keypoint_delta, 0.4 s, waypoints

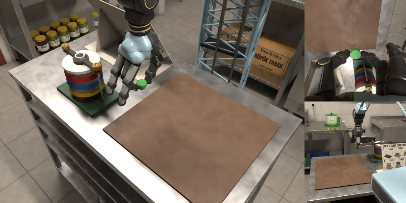R -36 533 644, 0 100 0, -76 0 -65, 27, tips 0 -26 175, 30 97 176, 0 25 178, -30 99 175. Base. Camera 718, 0 69 72, 100 1 0

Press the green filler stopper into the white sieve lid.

R444440532493500491512501513t500511496i500500500m500483494r500500500 B500500500
